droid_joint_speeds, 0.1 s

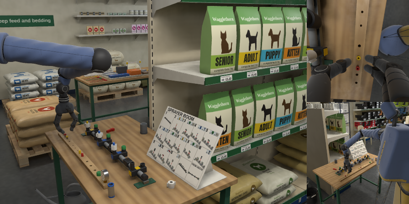R joints 70 67 -93 123 -76 -18 7, 528 -394 938, -1 0 -100, -73 68 1, 36, tips 0 -30 176, 15 29 178, -15 29 178. Torso joints 891. Base. Camera -947 -1317 1584, 93 23 -28, 24 -97 -1

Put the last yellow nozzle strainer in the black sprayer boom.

[-0.04, -0.02, -0.01, -0.03, 0.04, -0.03, -0.02, 0.77, 0.000, 0.000, 0.000, 0.000, 0.000, 0.000, 0.000, 0.000, 0.000, 0.000, 0.000, 0.000, 0.00]
